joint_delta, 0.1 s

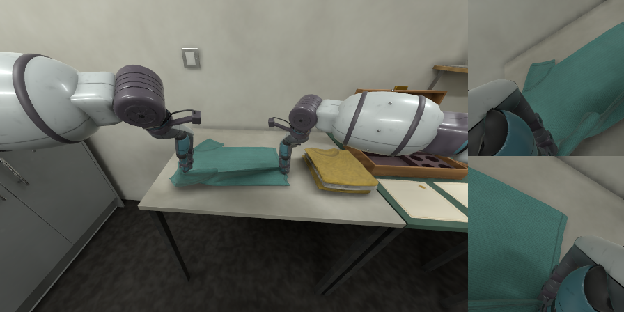R joints 130 46 -95 102 76 -80 66, 771 -174 33, -34 5 -94, 93 -15 -34, 0, tips 20 55 154, 29 69 156, 6 59 154. L joints 143 58 -98 129 71 -81 76, 650 176 133, -10 -1 -99, -99 -6 10, 0, tips 20 -51 154, 29 -61 154, 5 -61 154. Torso joints 278. Base. Head 3 35. Camera 266 5 444, 82 4 -57, 5 -100 0

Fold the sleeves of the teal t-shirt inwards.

R500500500500501500499501t505533485i500474489m501492495 L492491498487492498512501t505467485i499522490m502510495
